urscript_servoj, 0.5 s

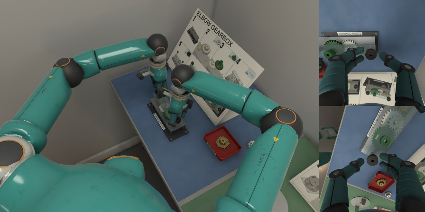R joints 98 40 -79 95 -89 82 -98, 463 -30 108, 0 2 -100, 99 -12 0, 35, tips 0 -27 146, 12 25 146, -12 26 146. L joints 89 35 -63 70 -100 94 98, 567 90 108, -1 0 -100, 69 72 0, 35, tips 0 26 145, 12 -25 146, -12 -26 147. Torso joints 463. Base. Camera -32 -160 895, 54 22 -81, 37 -93 -1
servoj([1.7117, 0.6917, -1.3836, 1.6554, -1.5537, 1.4308, -1.7028]) # right
rq_move(184) # right
set_thumb([0.000, -0.027, 0.146]) # right
set_index([0.012, 0.025, 0.146]) # right
set_middle([-0.012, 0.026, 0.146]) # right
servoj([1.5554, 0.6096, -1.0910, 1.2167, -1.7452, 1.6384, 1.7023]) # left
rq_move(185) # left
set_thumb([0.000, 0.026, 0.145]) # left
set_index([0.012, -0.025, 0.146]) # left
set_middle([-0.012, -0.026, 0.147]) # left
set_torso([0.463])
set_base([0.000, 0.000, 0.0000])

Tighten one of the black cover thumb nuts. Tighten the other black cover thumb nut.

servoj([1.7162, 0.6959, -1.3865, 1.6589, -1.5536, 1.4305, -2.6783]) # right
rq_move(183) # right
set_thumb([0.000, -0.026, 0.145]) # right
set_index([0.012, 0.026, 0.146]) # right
servoj([1.5210, 0.5935, -1.0184, 1.2272, -1.8027, 1.6858, 2.6767]) # left
set_index([0.012, -0.026, 0.146]) # left
